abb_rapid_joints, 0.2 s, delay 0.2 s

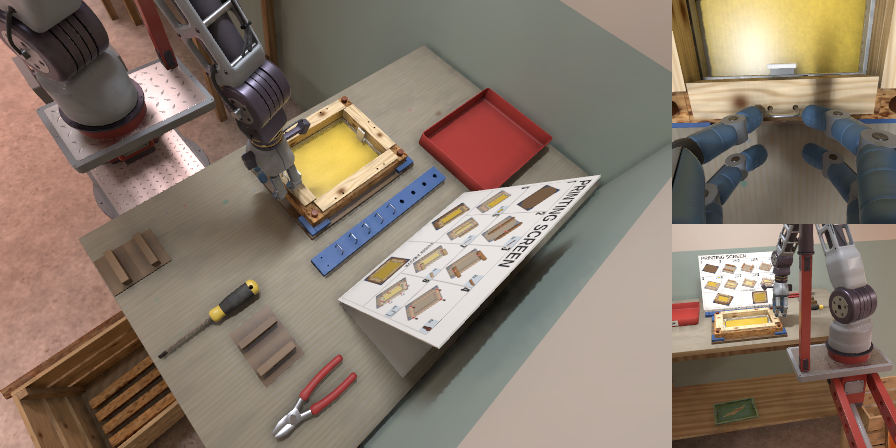R joints -23 23 125 7 31 17, 694 188 886, 0 7 -100, 100 0 0, 31, tips 18 -24 147, 18 23 147, -18 23 147, -18 -23 146. Torso joints 380. Base. Camera 1036 -15 1505, -27 35 -90, 65 75 10
MoveAbsJ [-23.1,23.0,124.9,7.1,30.7,16.9], vmax, fine, tool0;
g_MoveTo 30.8;
Set_thumb [18.3,-24.3,146.7];
Set_index [18.4,22.5,146.6];
Set_middle [-18.4,23.0,147.0];
Set_ring [-18.4,-22.8,146.4];
Set_torso [380.0];
Set_base [0.0,0.0,0.0];

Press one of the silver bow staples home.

MoveAbsJ [-23.2,22.5,124.7,7.0,31.5,17.1], vmax, fine, tool0;
g_MoveTo 32.5;
Set_thumb [18.3,-24.0,146.7];
Set_index [18.4,25.0,146.5];
Set_middle [-18.4,24.2,146.9];
Set_ring [-18.4,-24.3,146.4];
Set_base [-0.1,0.0,0.0];
